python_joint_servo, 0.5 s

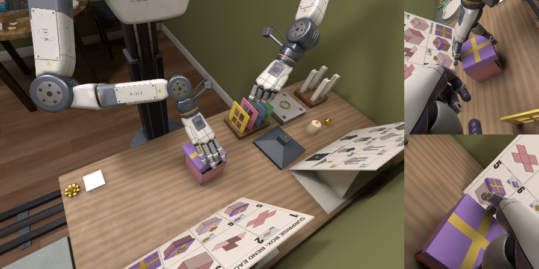R joints 36 24 -71 104 6 -75 63, 493 -17 107, 5 0 -100, 98 17 5, 96, tips 15 0 124, 26 138 104, 4 122 123, -16 137 106, -34 114 95. L joints 115 50 -148 109 -39 22 115, 471 206 220, 0 0 -100, -26 97 0, 15, tips 17 -25 106, 17 -68 108, 6 -44 74, -10 -40 66, -22 -39 60. Torso joints 844. Camera 796 -249 687, -48 36 -80, 50 86 8
right.servo_j([0.623, 0.416, -1.232, 1.822, 0.109, -1.313, 1.104])
right.gripper.move(0.096)
right.move_thumb(0.015, 0.000, 0.124)
right.move_index(0.026, 0.138, 0.104)
right.move_middle(0.004, 0.122, 0.123)
right.move_ring(-0.016, 0.137, 0.106)
right.move_little(-0.034, 0.114, 0.095)
left.servo_j([2.001, 0.879, -2.578, 1.895, -0.688, 0.381, 2.000])
left.gripper.move(0.015)
left.move_thumb(0.017, -0.025, 0.106)
left.move_index(0.017, -0.068, 0.108)
left.move_middle(0.006, -0.044, 0.074)
left.move_ring(-0.010, -0.040, 0.066)
left.move_little(-0.022, -0.039, 0.060)
torso.move(0.844)

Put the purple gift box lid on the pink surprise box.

right.servo_j([0.628, 0.410, -1.229, 1.807, 0.114, -1.305, 1.098])
right.move_thumb(0.015, 0.003, 0.124)
right.move_index(0.026, 0.138, 0.103)
right.move_middle(0.003, 0.118, 0.124)
right.move_little(-0.034, 0.115, 0.095)
left.gripper.move(0.016)
left.move_index(0.017, -0.068, 0.107)
left.move_middle(0.007, -0.044, 0.074)
left.move_ring(-0.010, -0.041, 0.066)
left.move_little(-0.021, -0.039, 0.059)
